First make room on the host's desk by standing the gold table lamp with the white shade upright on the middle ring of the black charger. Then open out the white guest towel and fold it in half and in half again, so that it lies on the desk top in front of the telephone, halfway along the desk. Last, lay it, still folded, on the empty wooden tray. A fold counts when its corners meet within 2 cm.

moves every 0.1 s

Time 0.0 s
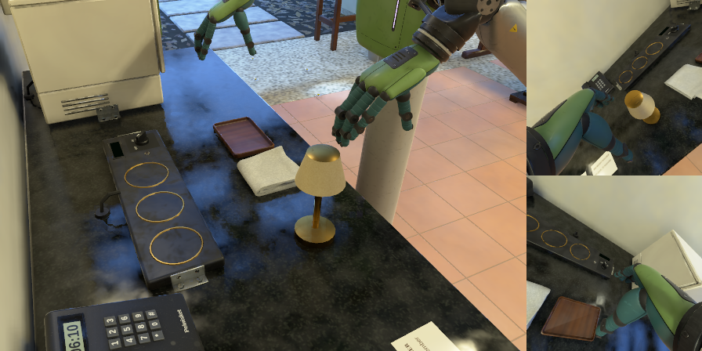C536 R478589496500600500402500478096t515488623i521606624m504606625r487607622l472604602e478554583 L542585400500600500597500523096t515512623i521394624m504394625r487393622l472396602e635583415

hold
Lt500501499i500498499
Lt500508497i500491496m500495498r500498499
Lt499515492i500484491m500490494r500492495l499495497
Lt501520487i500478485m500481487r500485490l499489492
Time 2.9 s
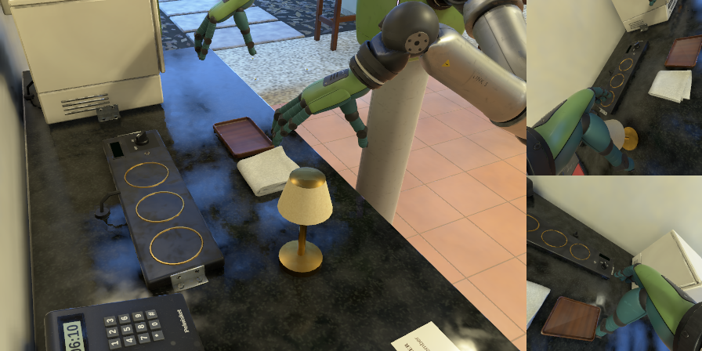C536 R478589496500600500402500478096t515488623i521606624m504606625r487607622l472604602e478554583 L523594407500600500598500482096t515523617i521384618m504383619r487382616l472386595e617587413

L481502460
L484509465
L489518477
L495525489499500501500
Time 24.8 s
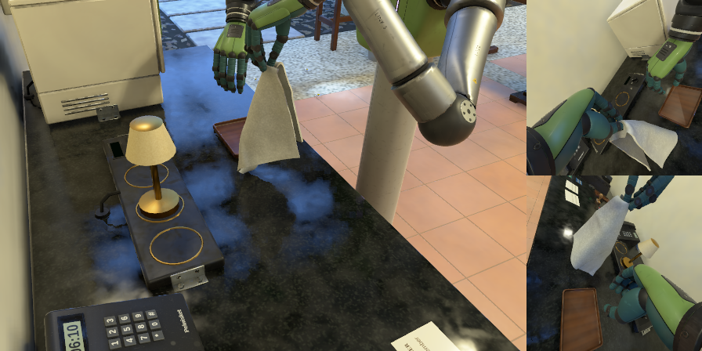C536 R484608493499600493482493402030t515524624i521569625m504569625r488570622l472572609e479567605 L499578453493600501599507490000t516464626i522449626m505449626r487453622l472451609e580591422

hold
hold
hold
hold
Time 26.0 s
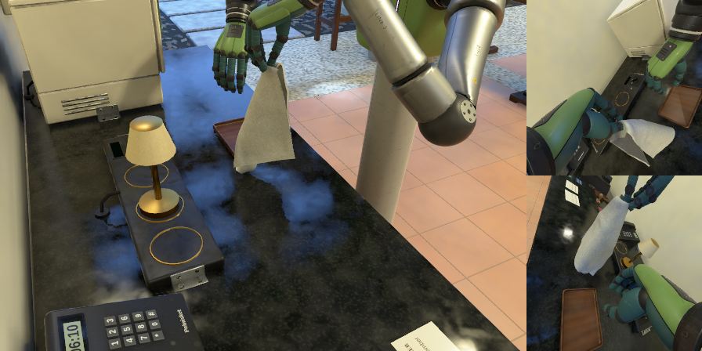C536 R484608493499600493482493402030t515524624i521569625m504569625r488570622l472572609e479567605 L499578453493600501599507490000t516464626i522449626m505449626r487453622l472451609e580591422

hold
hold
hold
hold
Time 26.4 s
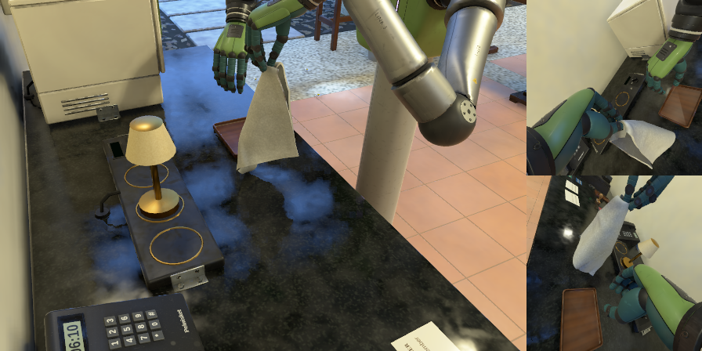C536 R484608493499600493482493402030t515524624i521569625m504569625r488570622l472572609e479567605 L499578453493600501599507490000t516464626i522449626m505449626r487453622l472451609e580591422

hold
hold
hold
hold
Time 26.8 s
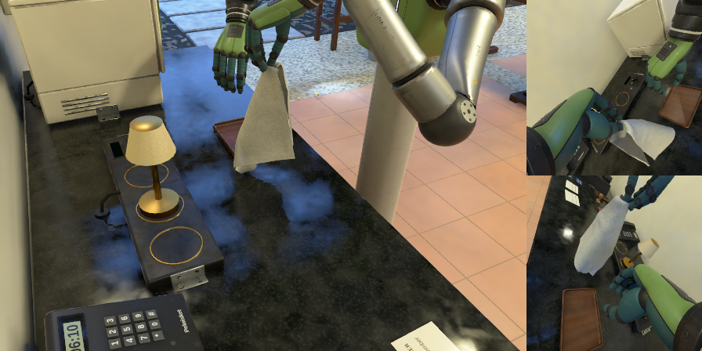C536 R484608493499600493482493402030t515524624i521569625m504569625r488570622l472572609e479567605 L499578453493600501599507490000t516464626i522449626m505449626r487453622l472451609e580591422

hold
hold
hold
hold
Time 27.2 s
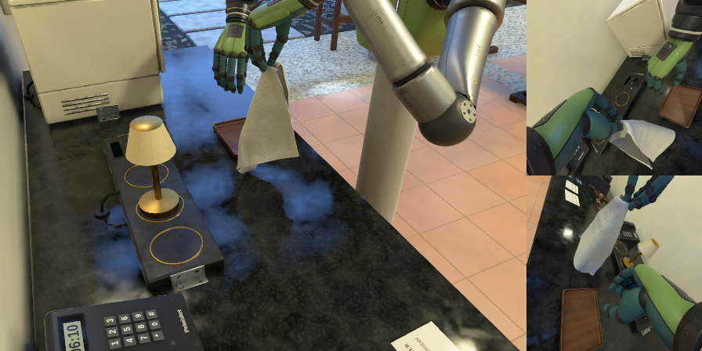C536 R484608493499600493482493402030t515524624i521569625m504569625r488570622l472572609e479567605 L499578453493600501599507490000t516464626i522449626m505449626r487453622l472451609e580591422

hold
hold
hold
hold
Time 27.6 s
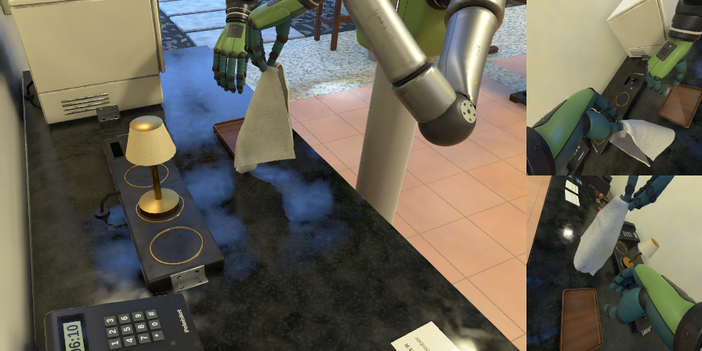C536 R484608493499600493482493402030t515524624i521569625m504569625r488570622l472572609e479567605 L499578453493600501599507490000t516464626i522449626m505449626r487453622l472451609e580591422

hold
hold
hold
hold
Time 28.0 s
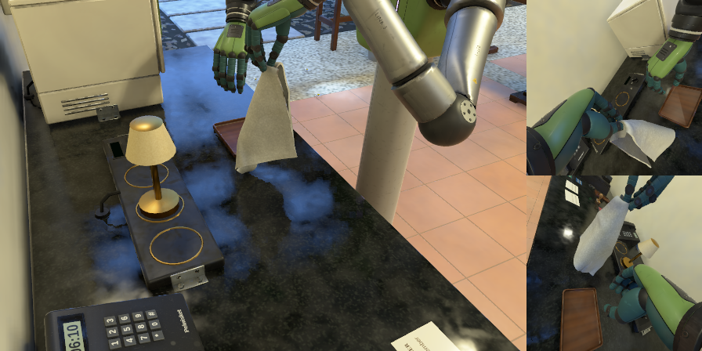C536 R484608493499600493482493402030t515524624i521569625m504569625r488570622l472572609e479567605 L499578453493600501599507490000t516464626i522449626m505449626r487453622l472451609e580591422

hold
hold
hold
hold
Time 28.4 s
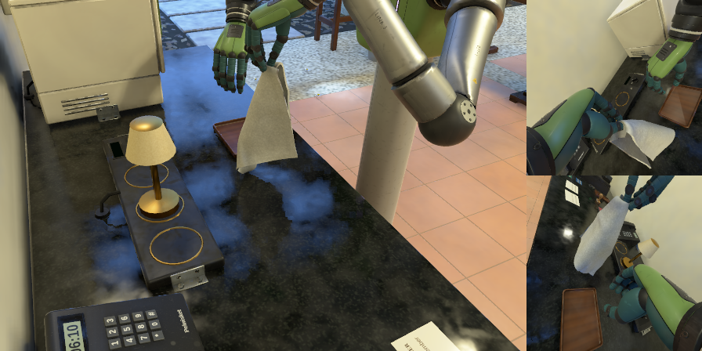C536 R484608493499600493482493402030t515524624i521569625m504569625r488570622l472572609e479567605 L499578453493600501599507490000t516464626i522449626m505449626r487453622l472451609e580591422

hold
hold
hold
hold
L500508495
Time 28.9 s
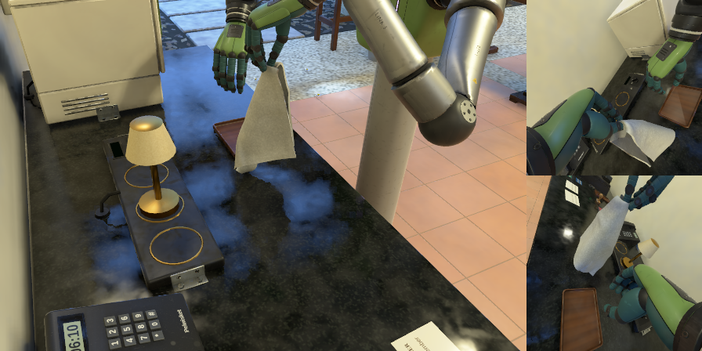C536 R484608493499600493482493402030t515524624i521569625m504569625r488570622l472572609e479567605 L499578453493600501599507490000t516464626i522449626m505449626r487453622l472451609e580591422

L500518490e512512501
L501530485
L501538482
L501542479
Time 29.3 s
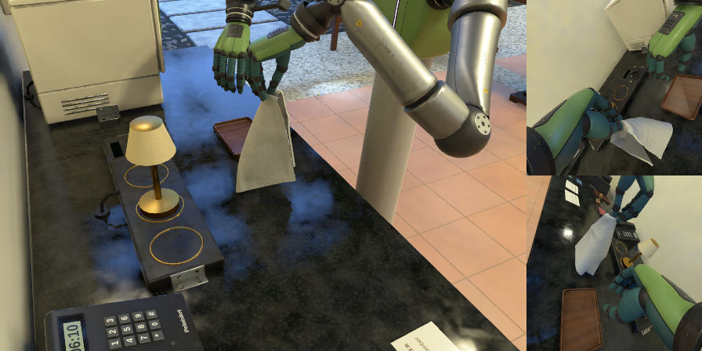C536 R484608493499600493482493402030t515524624i521569625m504569625r488570622l472572609e479567605 L499590447493600501599507490000t516464626i522449626m505449626r487453622l472451609e588598422

L500542477
L501541475
L502540472
L502537469
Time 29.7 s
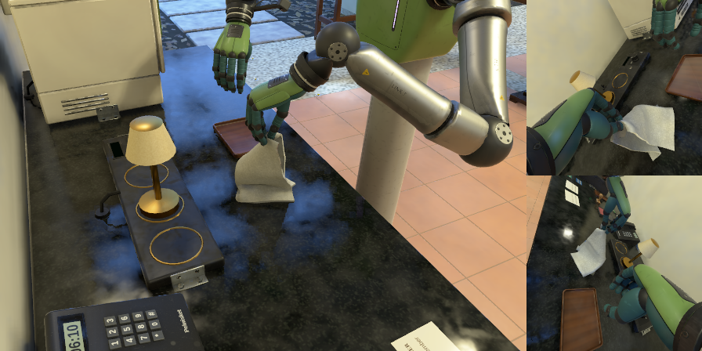C536 R484608493499600493482493402030t515524624i521569625m504569625r488570622l472572609e479567605 L500610434493600501599507490000t516464626i522449626m505449626r487453622l472451609e600603423

L502535467
L503535466
L503534466
L502532466
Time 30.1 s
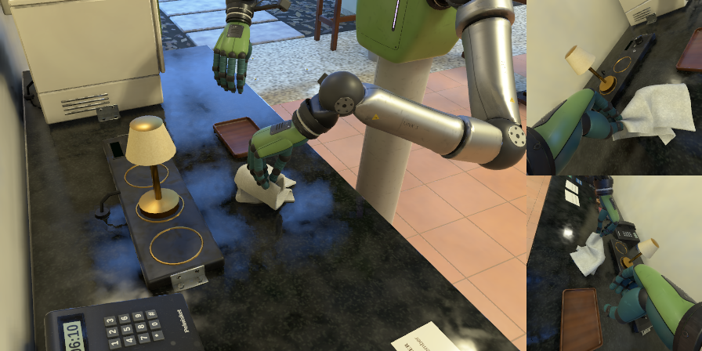C536 R484608493499600493482493402030t515524624i521569625m504569625r488570622l472572609e479567605 L501626419493600501599507489000t516464626i522449626m505449626r487453622l472451609e607605423

L502532467
L502526475
L502517483500500501500
L501508491
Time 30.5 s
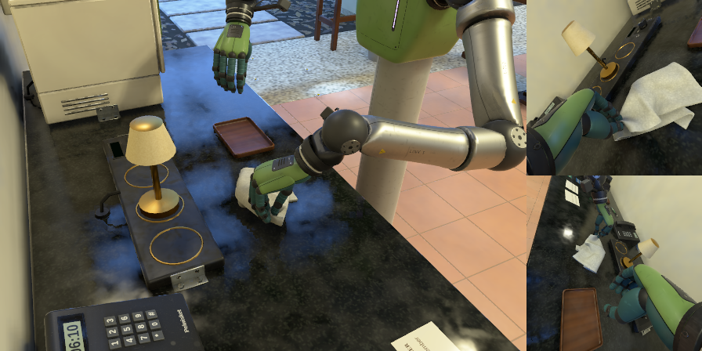C536 R484608493499600493482493402030t515524624i521569625m504569625r488570622l472572609e479567605 L502635409493600501599508489000t516464626i522449626m505449626r487453622l472451609e609606424

hold
hold
hold
hold
R504504493t500501500i500501500l500499500e499499492
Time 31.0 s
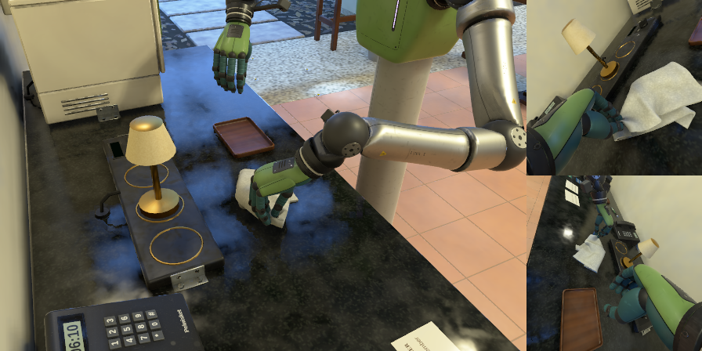C536 R484608493499600493482493402030t515524624i521569625m504569625r488570622l472572609e479567605 L502636409492600501599508489000t516464626i522449626m505449626r487453622l472451609e609606424

R509510484500501500500i500499500e499502483
R515516473500502500500
R519521465500502500500
R522524460500502500500
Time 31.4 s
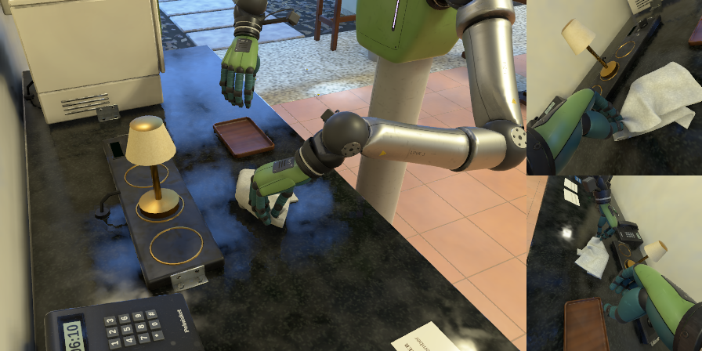C536 R490614482499600493480493402029t515525624i521569625m504569625r488570622l472571609e479570593 L502636409493600501599507489000t516464626i522449626m505449626r487453622l472451609e609606424

R522524460500503500500
R522523460500503500500e510514457
R523524459500502500500e513513456
R523524458499502501500e517515457
